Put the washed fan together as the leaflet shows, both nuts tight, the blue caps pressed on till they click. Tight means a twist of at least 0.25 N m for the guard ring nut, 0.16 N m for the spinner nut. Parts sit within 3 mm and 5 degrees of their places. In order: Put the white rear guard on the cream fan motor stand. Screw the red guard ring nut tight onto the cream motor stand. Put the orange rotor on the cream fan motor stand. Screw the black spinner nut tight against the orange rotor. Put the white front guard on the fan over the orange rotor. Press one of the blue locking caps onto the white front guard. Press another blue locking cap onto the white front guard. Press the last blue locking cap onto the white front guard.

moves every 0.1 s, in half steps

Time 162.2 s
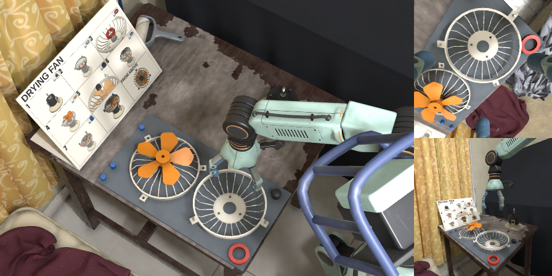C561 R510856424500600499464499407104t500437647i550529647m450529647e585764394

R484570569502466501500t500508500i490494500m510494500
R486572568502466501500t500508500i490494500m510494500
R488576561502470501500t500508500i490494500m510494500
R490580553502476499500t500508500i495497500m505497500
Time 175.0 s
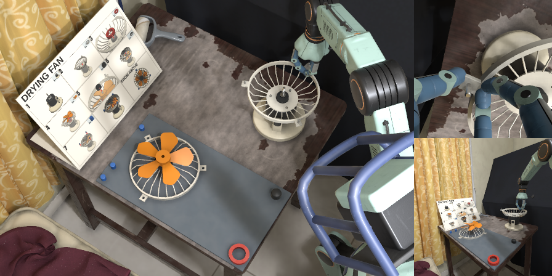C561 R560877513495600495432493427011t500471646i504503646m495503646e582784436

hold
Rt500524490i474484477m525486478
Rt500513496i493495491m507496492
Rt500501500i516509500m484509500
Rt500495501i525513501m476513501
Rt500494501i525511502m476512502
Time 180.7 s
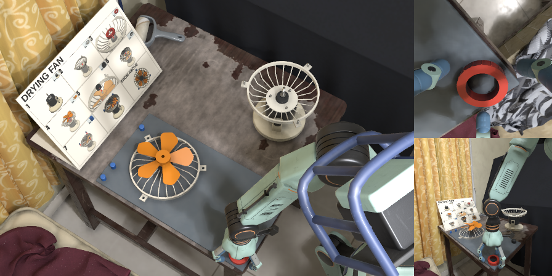C561 R511911387500600500475500403080t500452647i542524647m459524646e557775392

hold
Rt500505500i496498500m504497500
Rt500505500i496498500m504498500
Rt500505500i496498500m504498500
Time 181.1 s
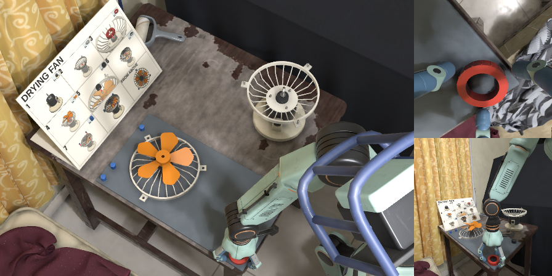C561 R511911387500600500475500403068t500459647i537521647m464521646e557775392

Rt500505500i496498500m504498500
Rt500505500i496498500m504498500
Rt500505500i496498500m504498500
Rt500505500i496497500m504498500
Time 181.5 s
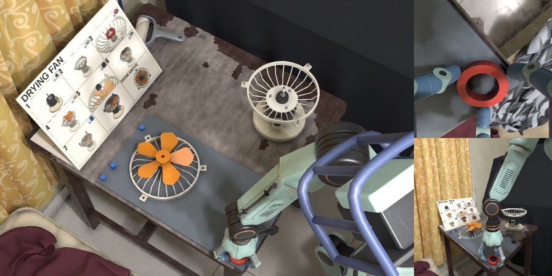C561 R511911387500600500475500403057t500465647i532519647m468519646e557775392

Rt500505500i496497500m504498500
Rt500505500i496497500m504498500
Rt500501500i495498500m504498500
Rt500504498i494497498m505497498
Rt500510497i488493496m511493496
Rt500514495i483490493m517490494
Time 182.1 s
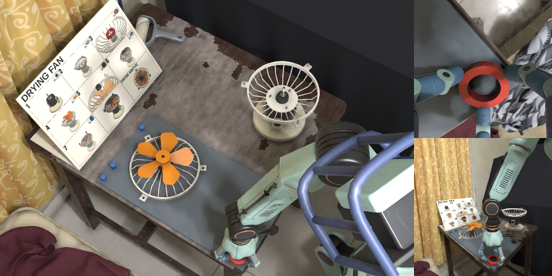C561 R511911387500600500475500403050t500468646i529517647m471517646e557775392

hold
hold
R498472501
R499440502
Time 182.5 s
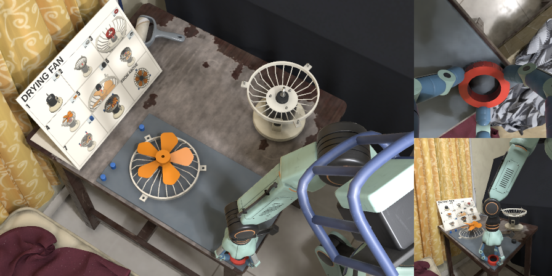C561 R510909387500600500475500403049t500469646i529516646m472517646e559774392

R504416513500496500500
R511408532500492500500
R518418557500490500500
R522434579499488498500
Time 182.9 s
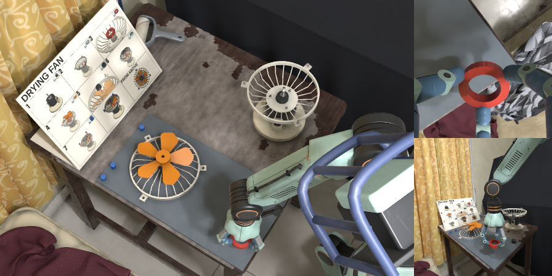C561 R513890394499600500480500402049t500469646i529516646m472517646e575767393

R527448590499488498500
R529456596500488500500
R529458598502486499500
R529460598501484498500
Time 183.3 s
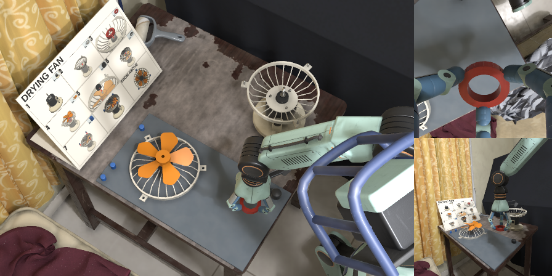C561 R519879415499600499490499400049t500469646i529516646m472517646e585764394

R529460598501484498500
R529458596502484499500
R529458598502482499500
R528462600502484499500
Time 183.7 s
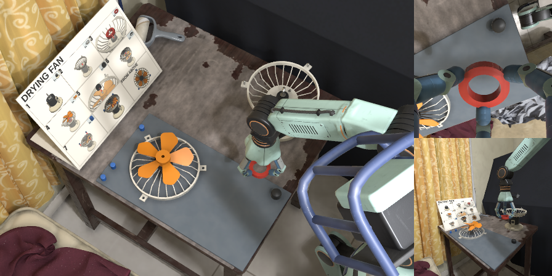C561 R525870436499600499503499400049t500469646i529516646m472517646e588764394

R529466604502484499500
R531470603501484498500
R531476603503486497500
R531482605502486499500
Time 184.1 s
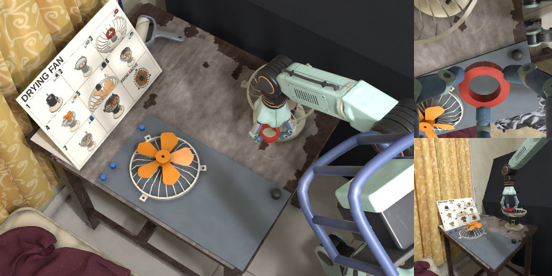C561 R531863458500600499515499401049t500469646i529516646m472517646e585765400

R531490605502486499500
R533498605502488499500
R533502603502492499500
R533508603502494499500
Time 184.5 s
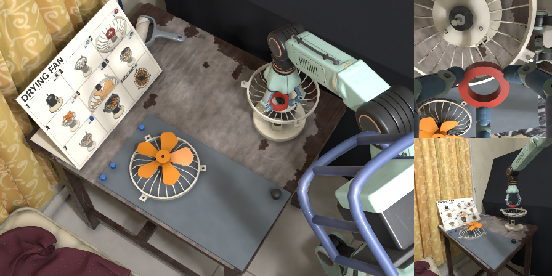C561 R539861481499600499523499403049t500469646i529516646m472517646e581770411

R526530586502496499500
R520552565
R510556535
R503552510
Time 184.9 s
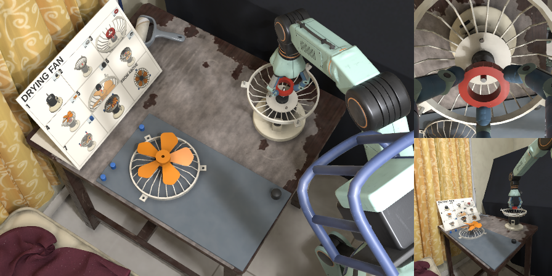C561 R543870496500600499525499403049t500469646i529516646m472517646e578776423

R500540500502500499500m515489494
R500530500
R500518500
R501514498
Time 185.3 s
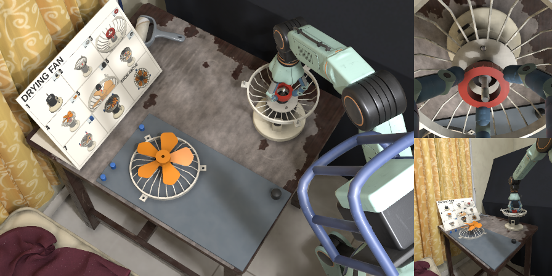C561 R543877496500600500525500403049t500469646i529516646m471516646e577778424

R501510498
R500506500
hold
hold
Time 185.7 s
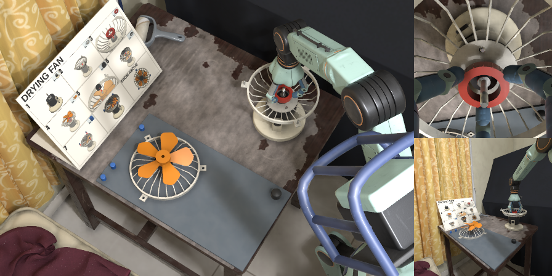C561 R543879495500600500525500403049t500469646i529516646m471516646e576778425

hold
R500500500
R500502500
R500504500
R500506500
R500508500
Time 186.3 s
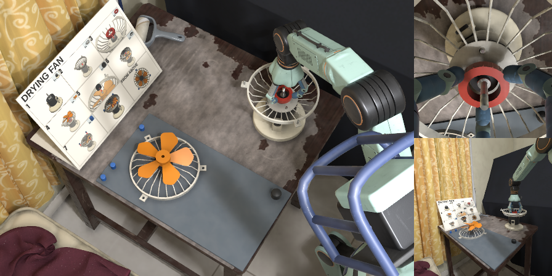C561 R543880495500600500525500403049t500469646i529516646m471516646e576778425

R500508500
R500508500
R500510500
R502508499
